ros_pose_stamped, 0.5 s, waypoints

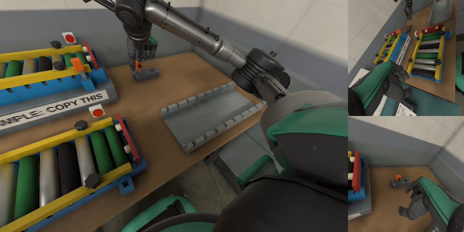R 563 -171 1017, 18 16 -97, 74 -67 2, 26, tips 15 18 124, 15 75 125, 6 44 74, -10 40 66, -21 39 60. L 317 388 1065, 0 0 -100, -71 71 0, 24, tips 15 -27 124, 21 -66 125, 4 -66 125, -13 -67 122, -28 -69 110. Base. Head -32 42. Camera 144 -44 1247, 51 -39 -77, -52 -85 9
right_pose: {position: {x: 0.5630, y: -0.1713, z: 1.0166}, orientation: {x: -0.907, y: -0.404, z: -0.114, w: 0.039}}
right_gripper: {position: 0.0263}
right_thumb: {thumb_x: 0.0148, thumb_y: 0.0183, thumb_z: 0.1241}
right_index: {index_x: 0.0150, index_y: 0.0753, index_z: 0.1253}
right_middle: {middle_x: 0.0063, middle_y: 0.0440, middle_z: 0.0741}
right_ring: {ring_x: -0.0098, ring_y: 0.0405, ring_z: 0.0660}
right_little: {little_x: -0.0215, little_y: 0.0391, little_z: 0.0596}
left_pose: {position: {x: 0.3175, y: 0.3879, z: 1.0651}, orientation: {x: 0.383, y: -0.924, z: 0.001, w: 0.001}}
left_gripper: {position: 0.0241}
left_thumb: {thumb_x: 0.0147, thumb_y: -0.0271, thumb_z: 0.1245}
left_index: {index_x: 0.0207, index_y: -0.0661, index_z: 0.1251}
left_middle: {middle_x: 0.0035, middle_y: -0.0664, middle_z: 0.1248}
left_ring: {ring_x: -0.0129, ring_y: -0.0666, ring_z: 0.1216}
left_little: {little_x: -0.0279, little_y: -0.0687, little_z: 0.1095}
base: {forward: 0.0000, left: 0.0000, turn_left: 0.000}
head: {pan: -0.559, tilt: 0.733}

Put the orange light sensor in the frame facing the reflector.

right_pose: {position: {x: 0.6546, y: -0.2162, z: 1.0044}, orientation: {x: -0.974, y: -0.125, z: -0.186, w: 0.017}}
right_gripper: {position: 0.0261}
right_thumb: {thumb_x: 0.0146, thumb_y: 0.0182, thumb_z: 0.1242}
right_index: {index_x: 0.0147, index_y: 0.0755, index_z: 0.1252}
right_middle: {middle_x: 0.0063, middle_y: 0.0440, middle_z: 0.0742}
right_ring: {ring_x: -0.0098, ring_y: 0.0407, ring_z: 0.0661}
right_little: {little_x: -0.0211, little_y: 0.0390, little_z: 0.0593}
left_pose: {position: {x: 0.3172, y: 0.3879, z: 1.0650}, orientation: {x: 0.383, y: -0.924, z: 0.001, w: 0.001}}
left_thumb: {thumb_x: 0.0147, thumb_y: -0.0272, thumb_z: 0.1245}
left_index: {index_x: 0.0207, index_y: -0.0667, index_z: 0.1258}
left_middle: {middle_x: 0.0035, middle_y: -0.0665, middle_z: 0.1248}
left_little: {little_x: -0.0279, little_y: -0.0688, little_z: 0.1096}
